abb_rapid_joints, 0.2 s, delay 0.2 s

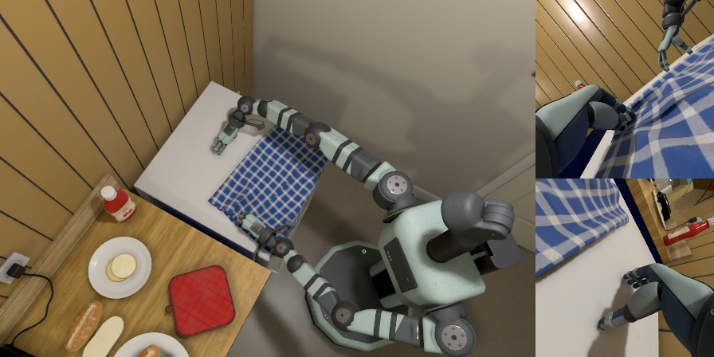R joints 87 63 31 23 -26 -60 -80, 498 -640 13, 13 -12 -98, 81 58 4, 79, tips 13 -6 104, 18 85 105, 3 85 105, -11 85 102. L joints 60 -20 84 49 -12 15 -102, 508 -345 15, 30 -62 -72, -54 51 -67, 0, tips 10 -41 103, 16 -39 104, 2 -40 106, -10 -35 100. Torso joints 706. Camera 609 90 1417, -15 -36 -92, -96 28 5
T_ROB_R: MoveAbsJ [86.5,62.8,30.9,22.7,-26.0,-60.5,-79.9], vmax, fine, tool0;
T_ROB_R: g_MoveTo 78.6;
T_ROB_R: Set_thumb [12.7,-6.3,104.3];
T_ROB_R: Set_index [17.7,85.2,105.4];
T_ROB_R: Set_middle [3.1,84.7,105.5];
T_ROB_R: Set_ring [-10.8,85.2,102.4];
T_ROB_L: MoveAbsJ [59.7,-19.7,83.6,49.1,-12.0,15.1,-101.7], vmax, fine, tool0;
T_ROB_L: g_MoveTo 0.0;
T_ROB_L: Set_thumb [9.7,-40.7,102.8];
T_ROB_L: Set_index [16.0,-39.4,104.4];
T_ROB_L: Set_middle [2.1,-40.0,105.6];
T_ROB_L: Set_ring [-9.8,-35.4,100.4];
Set_torso [706.1];

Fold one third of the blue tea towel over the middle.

T_ROB_R: MoveAbsJ [90.0,63.1,-8.9,14.7,-69.4,-37.3,-30.9], vmax, fine, tool0;
T_ROB_R: g_MoveTo 71.3;
T_ROB_R: Set_thumb [12.8,-1.1,104.6];
T_ROB_R: Set_index [17.6,81.2,105.7];
T_ROB_R: Set_middle [3.1,81.7,105.5];
T_ROB_R: Set_ring [-10.8,82.9,102.4];
T_ROB_L: MoveAbsJ [59.5,-19.9,83.5,48.5,-11.9,14.8,-101.5], vmax, fine, tool0;
T_ROB_L: Set_thumb [14.8,-54.2,96.7];
T_ROB_L: Set_index [16.7,-30.8,100.5];
T_ROB_L: Set_middle [4.4,-33.1,101.9];
T_ROB_L: Set_ring [-10.0,-35.8,100.9];
Set_torso [705.2];
